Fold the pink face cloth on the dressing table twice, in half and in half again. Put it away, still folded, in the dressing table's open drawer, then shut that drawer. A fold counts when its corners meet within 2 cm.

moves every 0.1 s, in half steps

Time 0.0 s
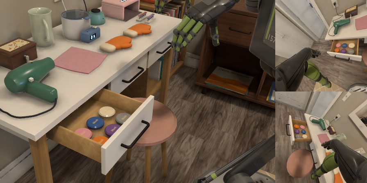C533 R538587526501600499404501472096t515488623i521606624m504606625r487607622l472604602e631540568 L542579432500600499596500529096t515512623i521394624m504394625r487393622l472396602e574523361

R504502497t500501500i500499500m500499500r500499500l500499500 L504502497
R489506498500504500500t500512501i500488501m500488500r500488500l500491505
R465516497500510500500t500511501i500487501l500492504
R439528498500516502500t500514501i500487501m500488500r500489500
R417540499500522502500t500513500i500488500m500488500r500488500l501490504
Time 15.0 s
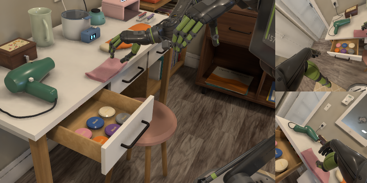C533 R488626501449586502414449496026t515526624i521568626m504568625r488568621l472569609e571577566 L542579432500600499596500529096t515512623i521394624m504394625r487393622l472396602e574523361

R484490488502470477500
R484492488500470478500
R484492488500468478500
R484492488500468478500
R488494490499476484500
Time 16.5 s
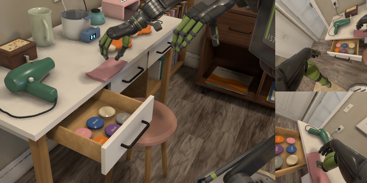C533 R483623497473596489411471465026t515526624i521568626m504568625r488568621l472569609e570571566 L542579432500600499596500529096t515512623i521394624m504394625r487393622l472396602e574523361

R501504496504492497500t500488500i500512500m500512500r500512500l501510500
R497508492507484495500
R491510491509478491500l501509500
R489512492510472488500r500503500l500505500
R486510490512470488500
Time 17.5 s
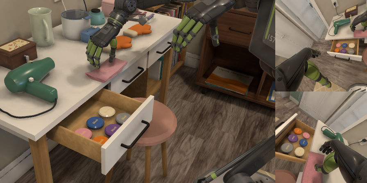C533 R475628495496600500435497424050t515514624i521580626m504580625r488580621l472582609e557576557 L542579432500600499596500529096t515512623i521394624m504394625r487393622l472396602e574523361

R488510490512470488500
R488512490512470488500
R490520489510472488500
R492528491509476491500e455514444
R497536494505486495500
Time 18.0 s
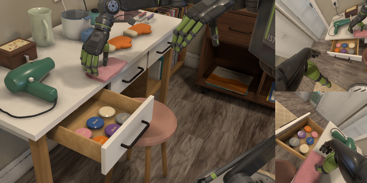C533 R472634493505600509457510410050t515514624i521580626m504580625r488580621l472582609e547579546 L542579432500600499596500529096t515512623i521394624m504394625r487393622l472396602e574523361

R502540498
R506538499
R504528501
R504514499
hold
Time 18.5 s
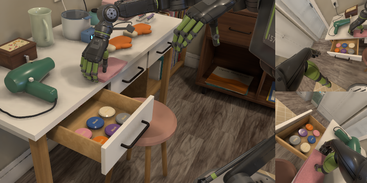C533 R471640493504600508457509410050t515514624i521579625m504579625r488580621l472582609e546581544 L542579432500600499596500529096t515512623i521394624m504394625r487393622l472396602e574523361

hold
Rt500506500i500495500m500495500r500495500l500495500
R506504501504500499500
R506504501i500495500m500495500r500495500l500495500
R506504499504502499500t500505500i500495500m500495500r500495500l500495500
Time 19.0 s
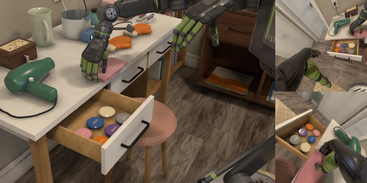C533 R471640493504599509457510410042t515518624i521575625m504574625r488575621l472576609e546581544 L542579432500600499596500529096t515512623i521394624m504394625r487393622l472396602e574523361

R506504499504502497500i500495500m500495500r500495500l500495500
R506504499504500497500t500504500i500495500m500495500r500495500l500495500
R506504499504500499500t500504500i500495500m500495500r500495500l500495500
R506504499504500499500t500505500i500495500m500495500r500495500l500495500
R506504499504500497500t500505500i500495500m500495500r500495500l500495500
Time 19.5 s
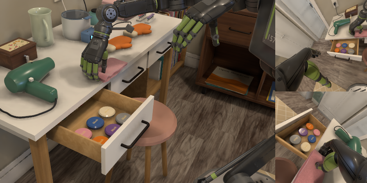C533 R471640493506599511457513411032t515521625i521569626m504567626r488567621l472568609e546581544 L542579432500600499596500529096t515512623i521394624m504394625r487393622l472396602e574523361

R506504499506500497500t500505500i500494500m500494500r500495500l500495500
Rt500506500i500494500m500494500r500495500l500495500
R506504499504500499500t500506500i500494500m500494500r500495500l500495500
R506504499504500499500t500507500i500494500m500494500r500495500l500495500
R506504499506500499500t500508499i500494499m500494499r500495500l500495500
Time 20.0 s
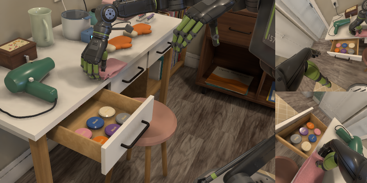C533 R471640493507599514457516411021t515525625i521562626m504560626r488560622l472561609e545581543 L542579432500600499596500529096t515512623i521394624m504394625r487393622l472396602e574523361

Rt500508499i500494500m500493499r500495500l500495500
Rt500503499i500494500m500493499r500495500l500495500
Ri500495500m500494499r500495500l501495500
Ri500493499m500493499r500495500l501494500
Ri500493499m500493499r500495500l500494500
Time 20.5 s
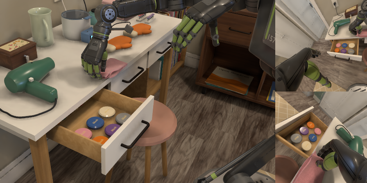C533 R472640493507598516457517411012t515527625i521555626m504553626r488553622l472553609e544580542 L542579432500600499596500529096t515512623i521394624m504394625r487393622l472396602e574523361

Rr500495500
Ri500494499r500496500
Rt500508499i499497499
R504498501496500501500t501514497i499495498m501496498
R507488503490500504500t502520495i499492497m501494497
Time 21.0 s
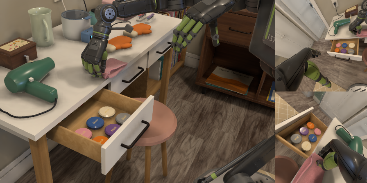C533 R472640493507599514458516411004t515530624i521549625m504549626r487548622l472549609e544581542 L542579432500600499596500529096t515512623i521394624m504394625r487393622l472396602e574523361

R509478507481502509500m501494497
R510468513474502514500
R513464518470500515500t501516496i498492497
R516466522468500515500
R516470524468502515500m500494497
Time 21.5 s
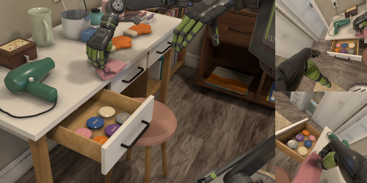C533 R474632497495599488457487411002t515532624i520550625m504549626r487547622l472549609e554580553 L542579432500600499596500529096t515512623i521394624m504394625r487393622l472396602e574523361

R517474530468502517500t501516495i500490496
R520482533468502517500
R524492537470504515500
R526502536470504515500e529516514
R526510538468502517500t501516495
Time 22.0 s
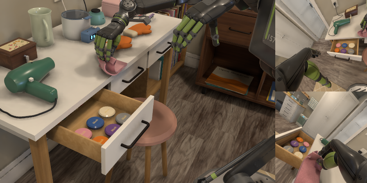C533 R478628505480590461459456420001t515533624i522550625m503549626r487547622l472549609e567580563 L542579432500600499596500529096t515512623i521394624m504394625r487393622l472396602e574523361

R525516541470502517500
R526522538472502515500e517558489
R523522529480500511500e509562482
R518516513489500506500
hold
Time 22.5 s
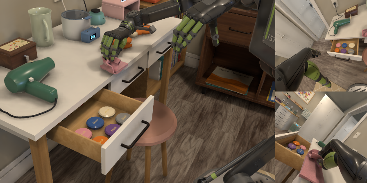C533 R481632512471579445464438430001t515533624i523550626m503549627r487547622l472549609e575586564 L542579432500600499596500529096t515512623i521394624m504394625r487393622l472396602e574523361

hold
hold
hold
R506500501
R504498501
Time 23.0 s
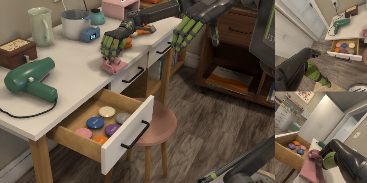C533 R481632512471579445464438430001t515533624i523550626m503549627r487547622l472549609e575586564 L542579432500600499596500529096t515512623i521394624m504394625r487393622l472396602e574523361

hold
hold
hold
R509498505
R512498510
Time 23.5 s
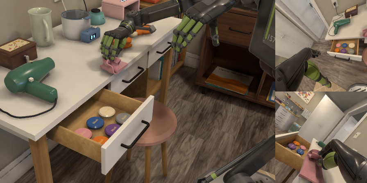C533 R481632512471579445464438430001t515533624i523550626m503549627r487547622l472549609e574586564 L542579432500600499596500529096t515512623i521394624m504394625r487393622l472396602e574523361

R515498518e494520489
R518498521e496524488
R520500521e496524488
R519500519e494522489
R514498512e490522487
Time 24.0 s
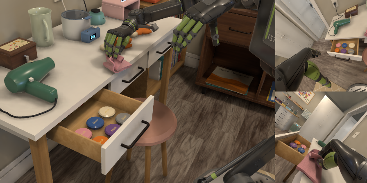C533 R484632518471579445464438430001t515533624i523550626m503549627r487547622l472549609e577586566 L542579432500600499596500529096t515512623i521394624m504394625r487393622l472396602e574523361

hold
hold
hold
hold
R508492499502504498500
